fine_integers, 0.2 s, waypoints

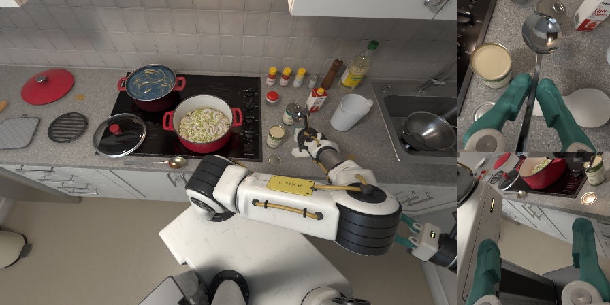R 322 -142 1252, -11 94 -32, 95 0 -32, 72. L 481 193 1104, 53 53 -67, 71 -71 0, 5. Camera -14 46 1764, 31 35 -89, 74 -67 0
32168,-14234,125159,-15406,-12198,-7424,7200,48139,19335,110416,-24178,-9982,-10770,495

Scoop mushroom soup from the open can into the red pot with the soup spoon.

32104,-14256,125174,-15414,-12208,-7429,7200,47718,19649,110395,-24648,-10189,-10101,13
